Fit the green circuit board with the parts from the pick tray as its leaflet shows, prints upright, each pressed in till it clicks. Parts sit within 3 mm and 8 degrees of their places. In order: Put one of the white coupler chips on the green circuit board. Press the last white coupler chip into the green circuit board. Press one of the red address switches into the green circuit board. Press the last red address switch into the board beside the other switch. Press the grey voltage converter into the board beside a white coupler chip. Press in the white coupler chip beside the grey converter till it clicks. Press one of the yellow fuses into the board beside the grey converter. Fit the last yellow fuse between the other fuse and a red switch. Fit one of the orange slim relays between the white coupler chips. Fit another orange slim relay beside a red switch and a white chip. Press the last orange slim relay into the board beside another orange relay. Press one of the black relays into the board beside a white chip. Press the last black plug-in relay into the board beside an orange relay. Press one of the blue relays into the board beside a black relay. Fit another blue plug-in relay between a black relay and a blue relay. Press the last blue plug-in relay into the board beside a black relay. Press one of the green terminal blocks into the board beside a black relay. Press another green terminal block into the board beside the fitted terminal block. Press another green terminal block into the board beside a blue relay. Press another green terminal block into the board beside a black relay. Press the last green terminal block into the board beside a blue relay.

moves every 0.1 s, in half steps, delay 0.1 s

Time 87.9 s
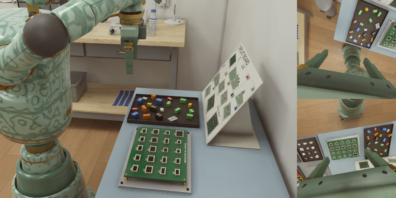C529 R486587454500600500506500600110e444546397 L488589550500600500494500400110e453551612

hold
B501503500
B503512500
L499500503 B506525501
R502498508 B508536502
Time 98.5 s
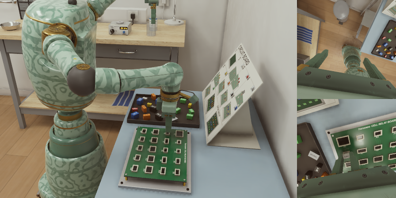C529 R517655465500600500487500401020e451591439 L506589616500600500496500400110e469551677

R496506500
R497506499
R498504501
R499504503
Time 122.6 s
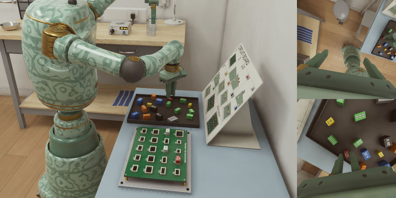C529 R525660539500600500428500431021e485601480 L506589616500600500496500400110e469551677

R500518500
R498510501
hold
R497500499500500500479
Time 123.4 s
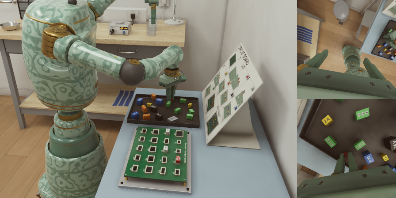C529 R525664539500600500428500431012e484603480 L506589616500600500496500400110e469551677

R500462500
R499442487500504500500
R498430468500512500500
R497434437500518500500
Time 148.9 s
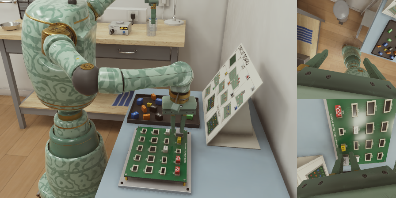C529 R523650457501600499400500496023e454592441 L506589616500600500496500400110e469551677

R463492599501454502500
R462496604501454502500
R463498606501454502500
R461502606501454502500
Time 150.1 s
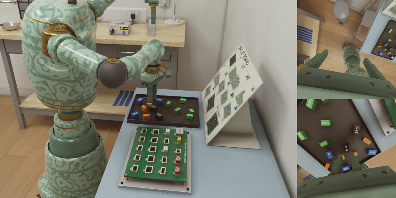C529 R502652519500600498451499413024e471593455 L506589616500600500496500400110e469551677

R492514521500482500500
R496510511
R497506504
R498502501500500500500
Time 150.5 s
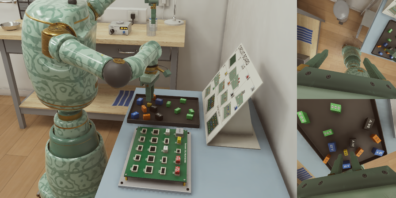C529 R501655525500600499465499406024e474595459 L506589616500600500496500400110e469551677

hold
R500498500
R500504500
R497516504502500499500
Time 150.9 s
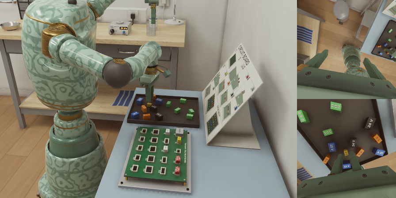C529 R500656525500600499465499406024e474595459 L506589616500600500496500400110e469551677

R495528504
R496530502
R500526500
R500518500
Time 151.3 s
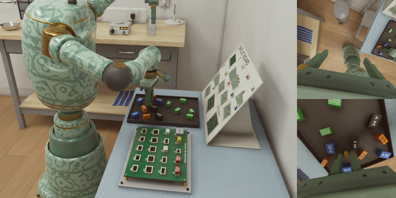C529 R500661525500600499465499406024e474598460 L506589616500600500496500400110e469551677

hold
R500502500
R500500500500500500476
hold
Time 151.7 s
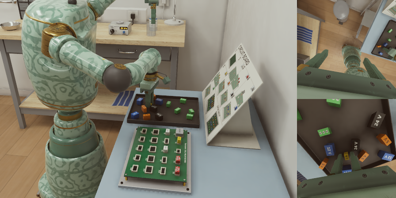C529 R500663525500600499465499406024e473600460 L506589616500600500496500400110e469551677

hold
hold
R497486499
R497464499
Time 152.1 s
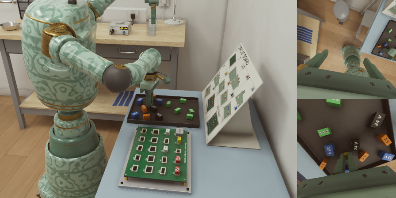C529 R500663525500600499465499406011e473600460 L506589616500600500496500400110e469551677

R499442494500504500500
R503428483500512500500
R511430457500524500500
R520446424500534500500
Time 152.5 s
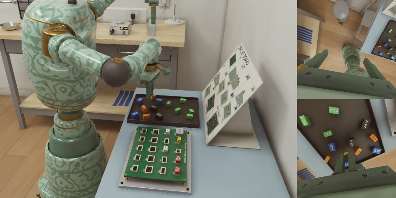C529 R501650523501600500459500409011e473594458 L506589616500600500496500400110e469551677

R529464401501542502500
R531478391500544500500
R530486389498544501500
R530490389497544499500
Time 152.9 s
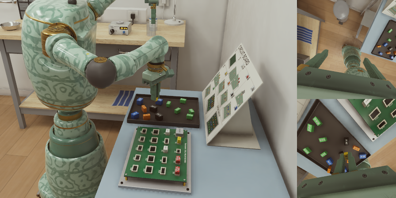C529 R507644501500600500433500426011e463589447 L506589616500600500496500400110e469551677

R532494390499544498500
R532498388500544500500
R532502388500542500500
R531504391497542499500
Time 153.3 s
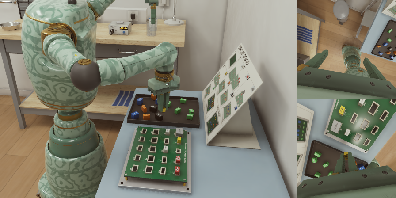C529 R513643477500600500413500451011e453588440 L506589616500600500496500400110e469551677

R532508388497544499500
R532512390499544498500
R530514398499544498500
R527518410499544498500
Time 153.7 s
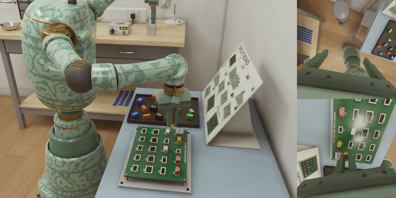C529 R520645453500600500402500481011e450589438 L506589616500600500496500400110e469551677

R520522429497540499500
R515524447497534499500
R511526466497524499500
R507522486500512500500
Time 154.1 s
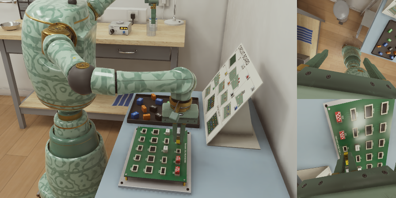C529 R523649439500600499400500510011e451590439 L506589616500600500496500400110e469551677

R501514497
R498506501
hold
hold
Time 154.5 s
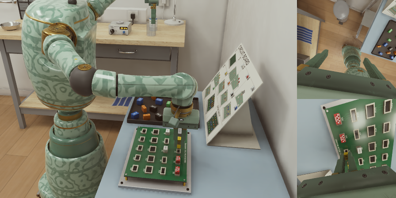C529 R524652438500600499401500512011e452592440 L506589616500600500496500400110e469551677

R499508498
R500516496499500498500
R499516498
R499510503
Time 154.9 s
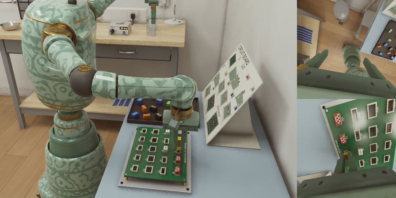C529 R524654437501600499401501512011e452593440 L506589616500600500496500400110e469551677

R500506504
R499504503
R500504500
R499504498
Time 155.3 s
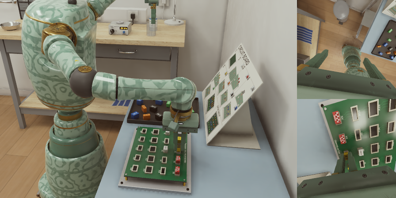C529 R524656438501600499401501512011e452594440 L506589616500600500496500400110e469551677

R500506500
R500508500
R500514500
R500522500
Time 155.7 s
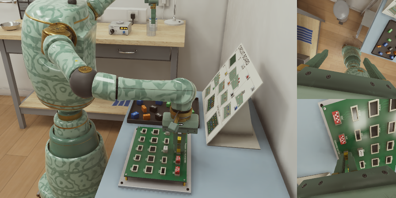C529 R524656438501600499401501512011e452594440 L506589616500600500496500400110e469551677

R500524500
R500522500
R500516500
R500508500501500502500
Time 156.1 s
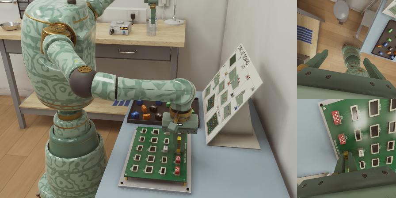C529 R524657438501600499401501513011e452594440 L505589616500600500496500400110e469551677

R500504500
R500498500
R500496500
hold
hold
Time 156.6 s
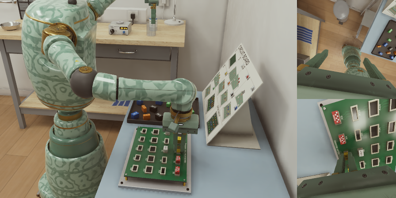C529 R524657438500600499401500513011e452594440 L506589616500600500496500400110e469551677

R500494500500500500510
R500494500500500500509
hold
hold
R500494500
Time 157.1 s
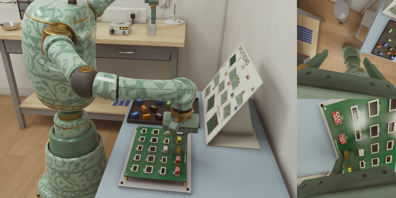C529 R524656438500600499401500513020e452594440 L506589616500600500496500400110e469551677

R500482500
R493472512500496500500
R485468534500490500500
R474472558500486500500
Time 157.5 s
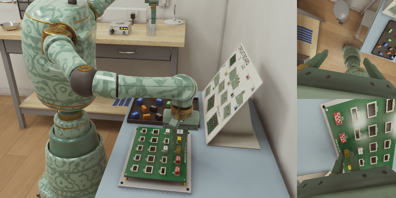C529 R523653439500600499401500511020e452592440 L506589616500600500496500400110e469551677

R467480581500482500500
R461488596500482500500
R458492604501482502500e494494496
R456496609501482502500e503496501
